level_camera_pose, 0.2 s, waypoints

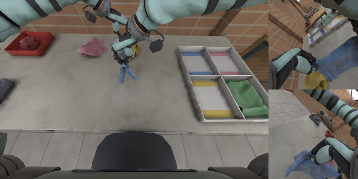R -38 260 251, 1 100 0, -100 1 9, 0, tips 12 34 103, 14 47 104, 3 46 104. L -51 258 392, 1 100 0, -95 1 -32, 0, tips 13 -37 103, 21 -46 105, 4 -45 105. Base. Head 0 49. Camera 450, 1 89 46, 100 -1 0
R490565313501600500400501509000t500500500i500500500m500500500 L487565348501600500405501468000t500500500i500500500m500500500 B500500500 E500500

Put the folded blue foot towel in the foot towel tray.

R492565313500600500400500509000t504520491i502486494m500494497 L489564348501600500405501468000t502482491i496514494m500507497 B501465499
